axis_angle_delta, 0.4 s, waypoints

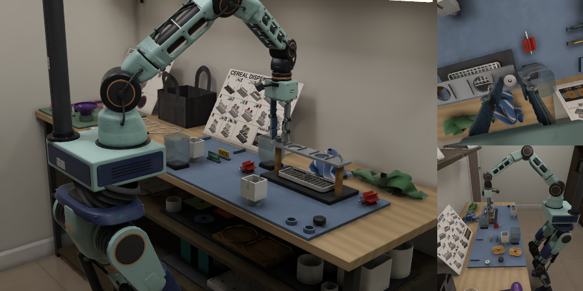R 576 -67 155, 0 0 -100, 0 100 0, 38. Base. Camera -706 -1271 669, 62 73 -30, 76 -64 1

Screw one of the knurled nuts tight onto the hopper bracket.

position: 0.0 0.0 0.0; rotation: -0.29 0.13 0.95 0.1; gripper: 2.3
base: 0.0 0.0 0.0
